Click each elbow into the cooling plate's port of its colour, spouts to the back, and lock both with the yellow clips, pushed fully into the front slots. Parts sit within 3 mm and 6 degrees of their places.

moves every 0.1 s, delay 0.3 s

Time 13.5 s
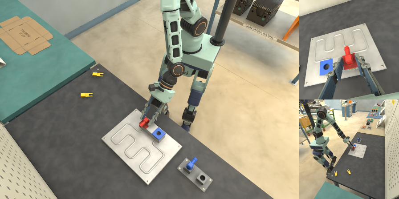C555 R497722375456575451426501567038e518594454

R514474496503500498500
R522470487505501496500
R527476478507501494500e517493503
R529484472509500492500e498503494
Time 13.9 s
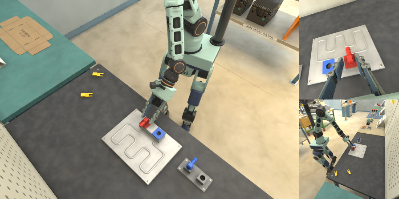C555 R499717375456576452426500567038e522591457

R527492468510500491506e488511483
R532495462510500490500e481519473
R534498459511500489500
R533499458511500489500
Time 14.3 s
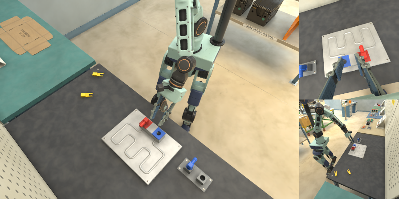C555 R510707365463584460427500568038e530588458

R531502459511499490500
R531503458510499490500
R530506457510500490500
R529508457510501490500
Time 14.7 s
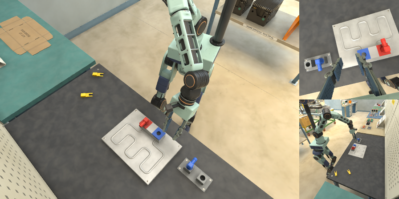C555 R524706347477594476427500568044e522599443

R527512459509501490500
R522516465507500492500
R515517476505500495500
R508515487502500497500
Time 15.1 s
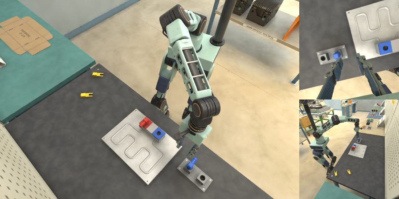C555 R538709329493599493427499568044e523619421

R502510494500501499500
hold
hold
hold
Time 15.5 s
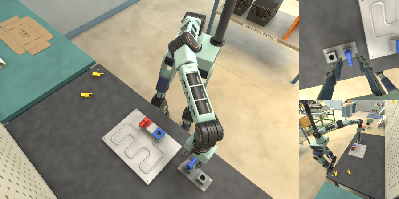C555 R544717321500600501426500568044e532638408

hold
hold
R500508499
R500516498
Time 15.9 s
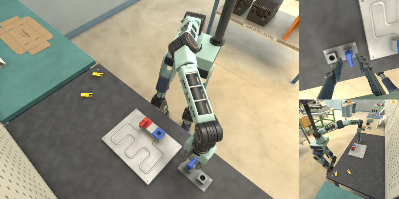C555 R544717321500600500427500568044e532639407

R500520498
R499519499500500500487
R500515500
R500510500
